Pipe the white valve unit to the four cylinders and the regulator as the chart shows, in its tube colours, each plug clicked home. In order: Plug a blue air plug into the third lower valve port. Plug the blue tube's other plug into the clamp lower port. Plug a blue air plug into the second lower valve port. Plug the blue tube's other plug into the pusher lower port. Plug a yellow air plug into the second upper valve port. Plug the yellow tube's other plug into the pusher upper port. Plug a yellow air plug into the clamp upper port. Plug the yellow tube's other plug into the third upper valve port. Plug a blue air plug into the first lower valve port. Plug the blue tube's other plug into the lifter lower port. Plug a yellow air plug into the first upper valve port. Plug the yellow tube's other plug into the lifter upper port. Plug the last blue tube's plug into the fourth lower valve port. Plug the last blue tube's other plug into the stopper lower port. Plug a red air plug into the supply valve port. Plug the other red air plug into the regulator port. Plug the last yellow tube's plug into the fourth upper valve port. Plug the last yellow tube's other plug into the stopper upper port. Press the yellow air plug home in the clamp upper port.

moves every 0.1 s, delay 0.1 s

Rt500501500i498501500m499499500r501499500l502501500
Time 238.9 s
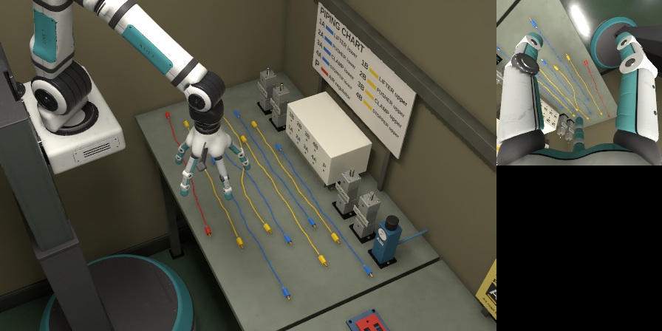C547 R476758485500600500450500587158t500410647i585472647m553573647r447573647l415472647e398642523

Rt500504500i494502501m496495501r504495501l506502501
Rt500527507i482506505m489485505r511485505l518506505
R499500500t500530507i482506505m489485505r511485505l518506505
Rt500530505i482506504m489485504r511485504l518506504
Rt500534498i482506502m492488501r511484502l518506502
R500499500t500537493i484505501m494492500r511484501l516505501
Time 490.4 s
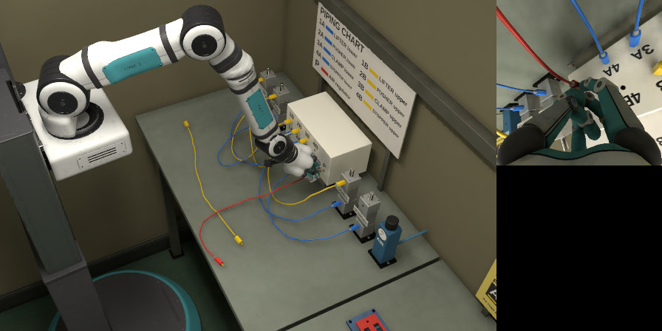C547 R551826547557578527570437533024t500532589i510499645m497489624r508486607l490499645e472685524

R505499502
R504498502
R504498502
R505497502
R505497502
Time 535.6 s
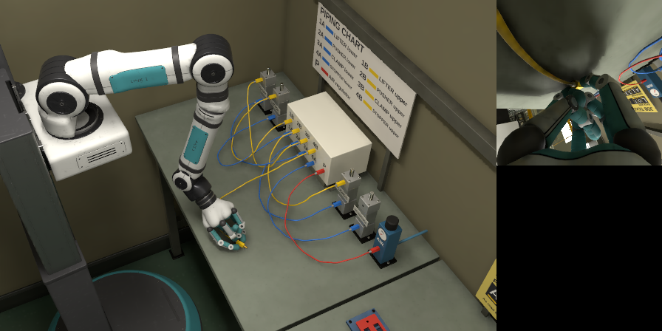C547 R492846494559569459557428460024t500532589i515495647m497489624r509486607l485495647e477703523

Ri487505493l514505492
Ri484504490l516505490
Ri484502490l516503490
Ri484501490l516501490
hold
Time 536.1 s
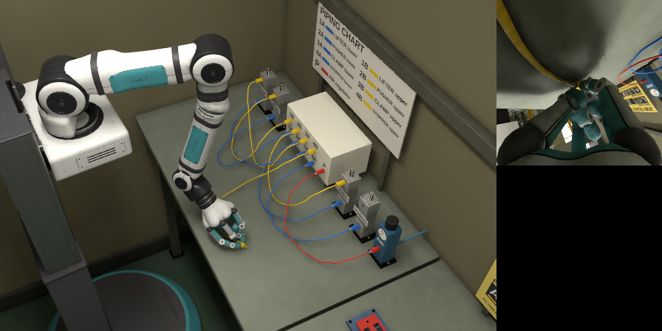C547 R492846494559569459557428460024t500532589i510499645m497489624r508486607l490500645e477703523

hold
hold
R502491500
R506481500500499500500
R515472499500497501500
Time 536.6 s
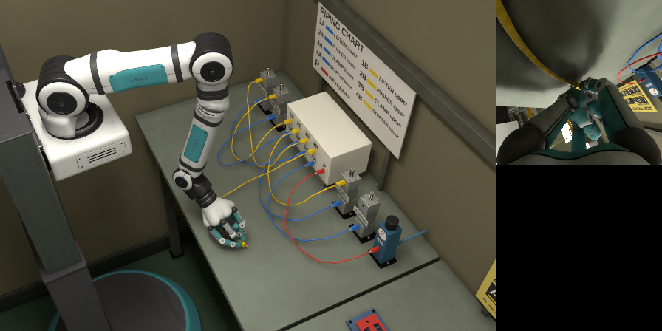C547 R493843495559569459557428460024t500532590i510499645m497489624r509486607l490499645e477701523

R524468497500495501500
R532468496501490501500
R534472496501484501500
R535475496501481501500
R535477497501481501500
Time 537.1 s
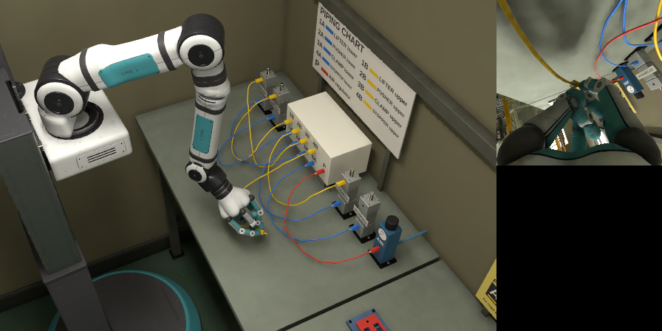C547 R508828494564571471565429471024t500532589i510499645m497489624r508486607l491499645e473684514

R535478497501481501500
R535479497501481501500
R536480497501481501500
R537481497500481501500
R537482498500481501500
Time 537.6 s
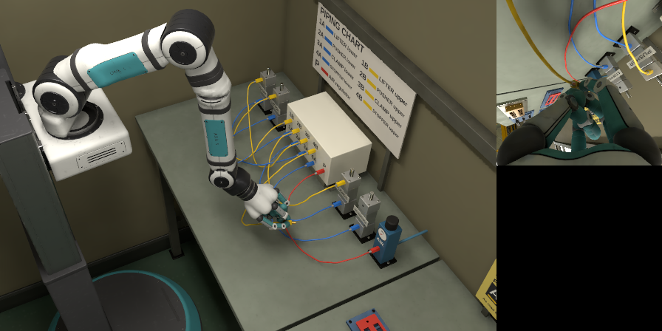C547 R528818493569573495572431495024t500532590i510499645m497489624r509486607l491499645e467672500

R537482498501481502500
R535483499501482502500
R534484499500483501500
R532487500500484501500
R531488500500485501500
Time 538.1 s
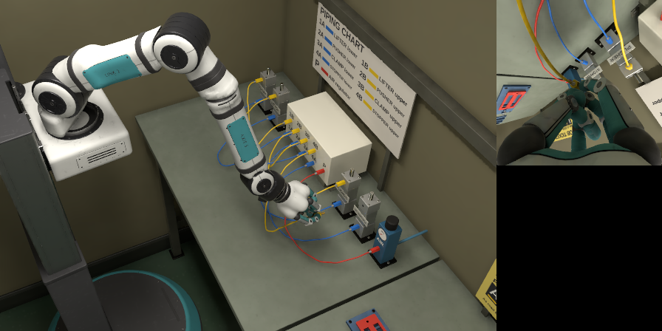C547 R547809493565574517572433518024t500532589i510499645m497489624r509486607l491499645e465670494

R532489501500486501500
R536489503499489501500
R538491506499492500500
R533495508500496500500
R523498507
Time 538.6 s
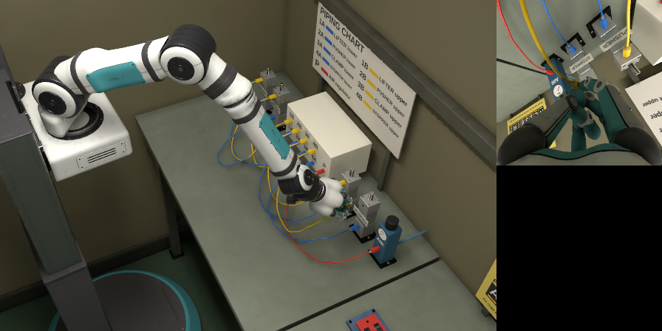C547 R567805495559576528568435533024t500532589i510499645m497489624r509486607l491499645e468676492

R511498505
hold
hold
hold
hold
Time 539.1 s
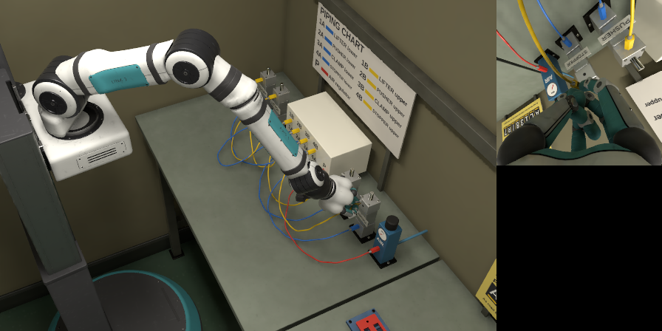C547 R571805497559576529568435533024t500532589i510499645m497489624r509486607l491499645e469680493

hold
hold
R498499501
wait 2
R499499501
R500505504499500502500
R500511506498500504500
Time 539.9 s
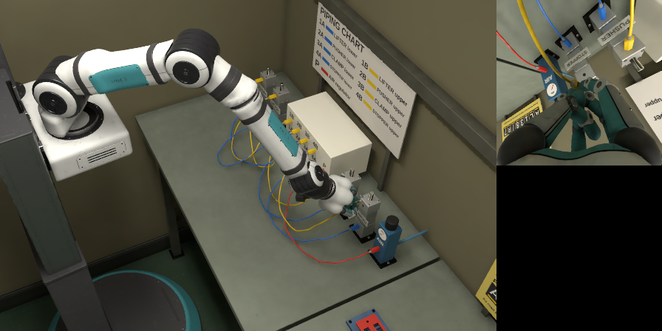C547 R571805497559576529568435533024t500532589i510499645m497489624r509486607l491499645e469680494

R502515508498500504500
R504515508498500503500
R505510506
R505504504
R505500503
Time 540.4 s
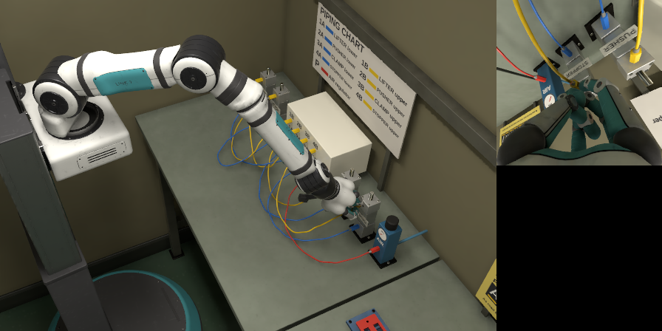C547 R573812500554580526572440535024t500532590i510499645m497489624r509486607l491499645e472686496

R504499503
R503498503
R504496503
R504496503
R504496503
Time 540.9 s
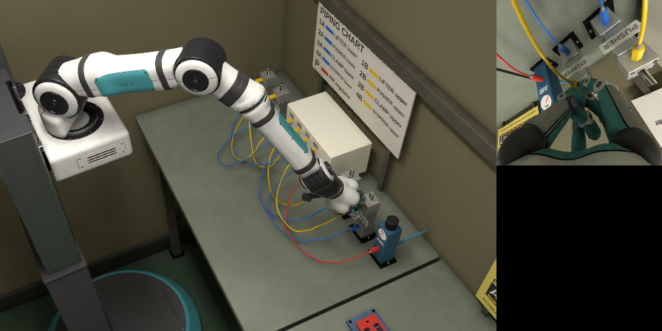C547 R576812501554580526572440535024t500532589i510497645m497489624r509486607l491497645e473688497

R503497503
hold
hold
Ri502499499l498499499
Ri507498500l493498500
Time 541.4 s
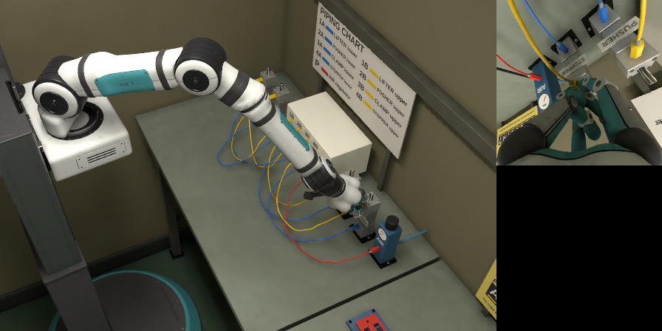C547 R577812502554580526572440535024t500532589i510496645m497489624r508486607l490496646e473688498

Ri508498500l492498500
Ri508498500l492498500
Ri503500501l497500501
Ri499501501l500501501
Rl502501501
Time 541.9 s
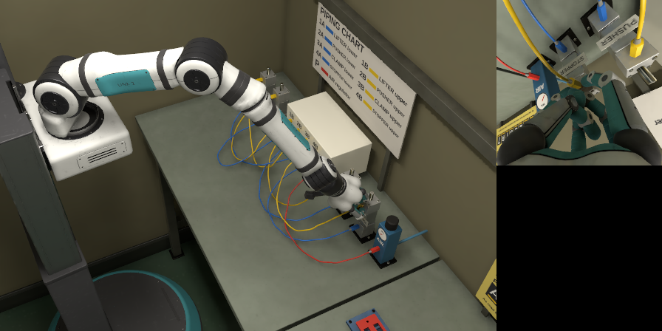C547 R577812503554580526572440535024t500532589i518494645m497489624r509486607l482494646e473688498

Ri498501501
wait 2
Ri499500500
hold
R498499500
R494499498501500499500
R490499496502500497500
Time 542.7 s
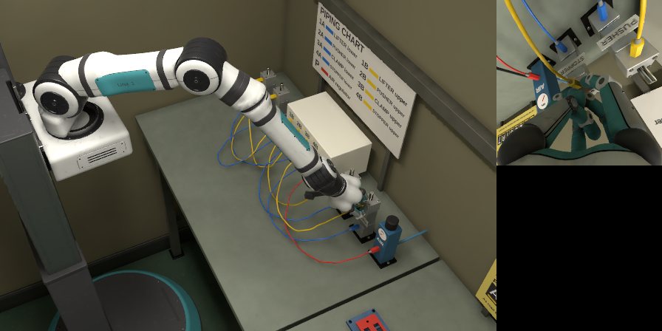C547 R577812502554580526572440535024t500532589i515495647m497489624r509486607l484495646e473688498

R489499496502500496500
R489499496502500495500
R489501496502500495500
R489502496502500495500
R492504497502500495500
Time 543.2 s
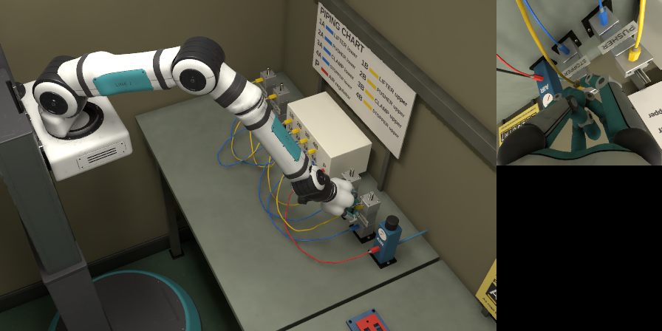C547 R573812500560575529567434532024t500532589i515495647m497489624r509486607l484495646e472686495

R495506498502500496500
hold
hold
hold
hold
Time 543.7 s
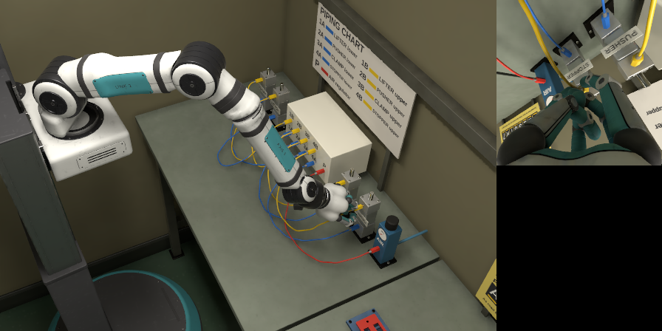C547 R571814499564571531564429531024t500532590i515495647m497489624r509486607l484495646e472687493

Ri493503499l507503499
hold
Ri493503499l507503499
Ri497501500l505501500
Rl502500501
hold
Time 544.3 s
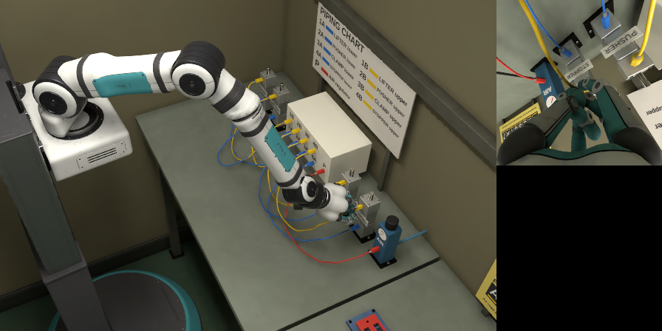C547 R571814499563571531564429531024t500532589i509497647m497489624r508486607l491497646e472687493

hold
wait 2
R504499503
R508498505
R509497505i498501500l501501500
R509496505i497504499l501504499
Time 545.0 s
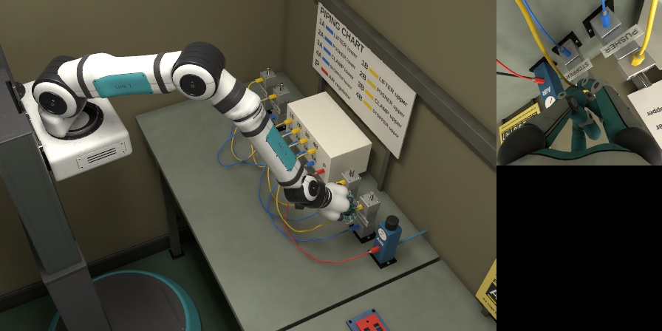C547 R572814500563571531564430531024t500532589i509495647m497489624r509486607l492495647e473688494

R509497506i496509498l502509499
R511497507i495515496l502514497
R512496507i494515495l505515496
R512495507i492515494l506515495
R511495506i492515493l507515494
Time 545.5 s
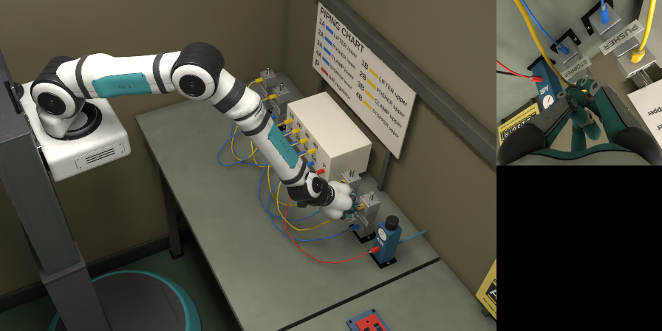C547 R573813500563572530565430531024t500532589i508495647m497489624r509486607l492495647e473689494

R511494506
R507496504
R503497502
R503497502
Ri499500499l501500499
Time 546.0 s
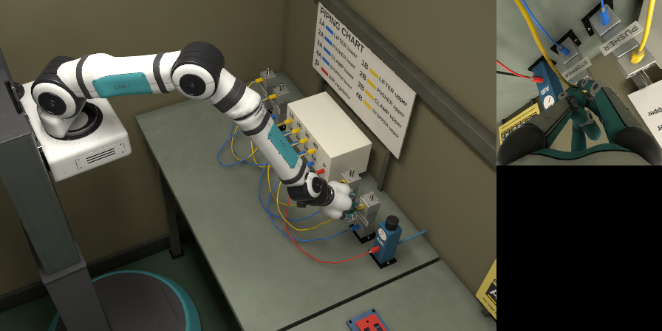C547 R573814500563572530565431531024t500532589i508498647m497489624r508486607l492498647e473688494

R505495504i499498499l501498499
Ri498498498l501497499
Ri505498500l493497501
Ri508500501l492500501
Ri510503501l491503501
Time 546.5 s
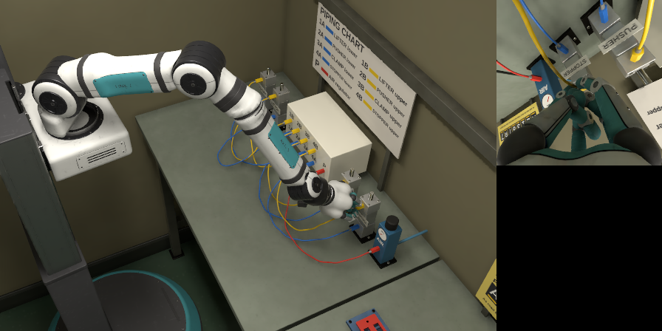C547 R574813501563571530564430531024t500532590i509492647m497489624r509486607l491492647e473688494

Ri510506502l490505500
Ri503504501l494504500
Ri498500500l501500500
Ri496498499
Ri497498498l504498499
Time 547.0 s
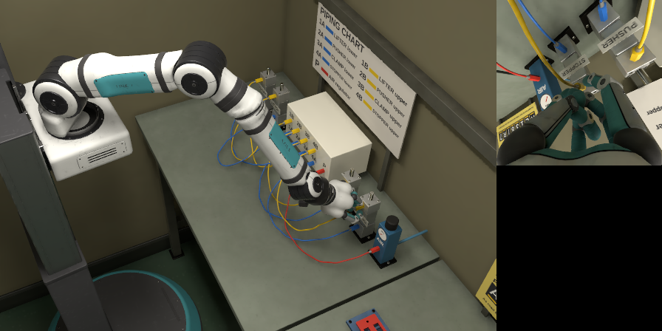C547 R574813501563571531564429531024t500532589i518497649m497489624r509486607l480496648e473688494

hold
Rl502500499
Rl501500500
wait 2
R492492497
R485485494
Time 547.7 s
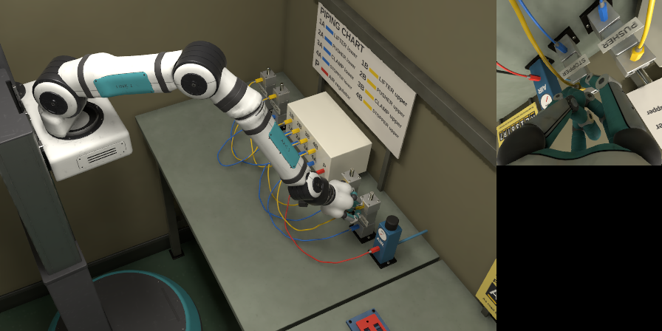C547 R574813501563571531564429531024t500532589i515495647m497489624r509486607l485495647e473688494

R478477490500500499500
R473473488
R468470486
R465471485
R463472483501500499500
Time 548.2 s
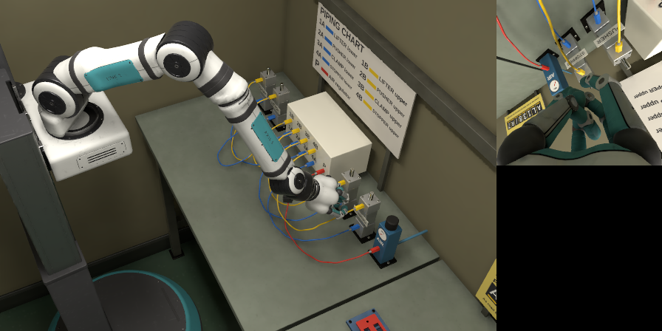C547 R561800495564570530563429531024t500532589i515495647m497489624r509486607l485495647e466674491

R463473483
R464476484
R467480486
R474485489
R481489492
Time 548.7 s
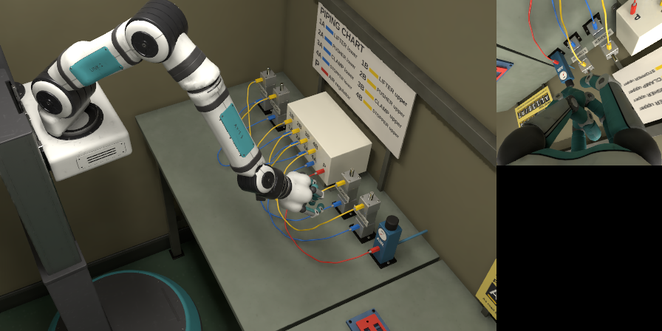C547 R543788486565569531563428530024t500532589i515495647m497489624r509486607l485495647e454658487

R489494495
hold
hold
hold
Rt500466549i501500500m515523523r487521535l499500500
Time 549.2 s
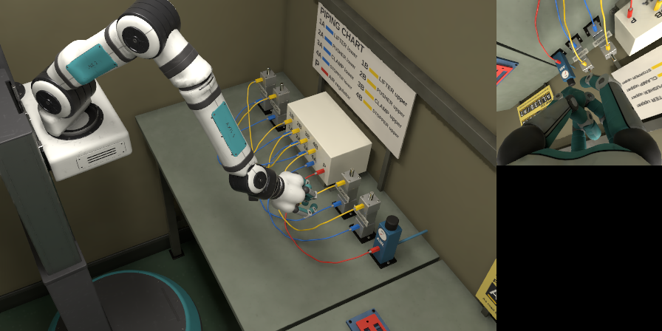C547 R540786484565569531563428530024t500532590i515495647m497489624r509486607l485495647e451655485

Rt500454554i504499500m515524521r482526537l496499500
Rt500448548i507498500m512521514r483527530l493498500
Rt500462522i509497500m508515504r489520511l490497500
Rt500475510i511497500m508515502r493517504l491497499
Rt500485502i511496500m509514502r491516503l489496500
